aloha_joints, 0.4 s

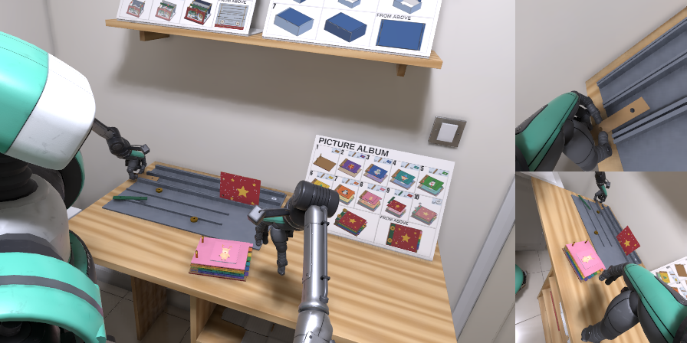R joints 75 27 -59 94 87 -79 -27, 481 19 168, -1 -2 -100, 6 100 -2, 86, tips 16 -4 124, 24 97 126, 6 97 125, -10 41 66, -21 39 60. L joints 4 108 -54 77 92 -11 49, 317 759 5, -1 2 -100, -63 -78 -1, 5, tips 18 -31 107, 19 -59 107, 6 -44 68, -10 -40 61, -21 -40 55. Torso joints 241. Base. Camera 147 -502 679, 42 78 -45, 89 -44 8
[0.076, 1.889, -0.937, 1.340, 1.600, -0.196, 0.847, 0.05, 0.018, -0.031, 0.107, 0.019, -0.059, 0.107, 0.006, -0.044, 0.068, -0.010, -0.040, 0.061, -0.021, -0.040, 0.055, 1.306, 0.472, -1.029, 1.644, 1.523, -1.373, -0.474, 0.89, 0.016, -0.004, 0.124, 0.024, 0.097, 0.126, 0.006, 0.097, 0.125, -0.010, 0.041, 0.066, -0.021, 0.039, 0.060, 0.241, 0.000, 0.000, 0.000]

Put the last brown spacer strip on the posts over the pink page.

[0.129, 1.937, -0.972, 1.373, 1.682, -0.215, 0.773, 0.00, 0.019, -0.041, 0.102, 0.020, -0.052, 0.104, 0.006, -0.044, 0.065, -0.010, -0.041, 0.057, -0.021, -0.041, 0.052, 1.306, 0.471, -1.029, 1.643, 1.523, -1.373, -0.474, 0.89, 0.016, -0.004, 0.124, 0.024, 0.097, 0.126, 0.006, 0.098, 0.125, -0.010, 0.041, 0.066, -0.021, 0.039, 0.060, 0.241, 0.000, 0.000, 0.000]
